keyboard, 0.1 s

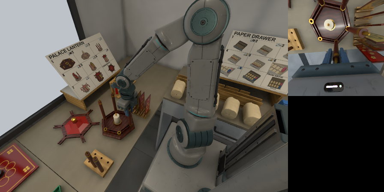R -74 566 459, 0 100 -1, 49 1 87, 26. Base. Camera 1525, 1 70 72, 100 -1 0

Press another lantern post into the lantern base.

> a1 r11 w1 z6
